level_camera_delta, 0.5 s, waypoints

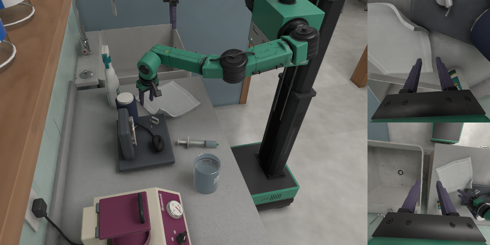R -47 537 1186, 0 100 0, 20 0 -98, 40. L -160 760 928, -15 95 27, -81 4 -59, 36. Camera 812, 0 69 72, 100 0 0

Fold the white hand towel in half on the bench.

R500500500 L500536500501500500500
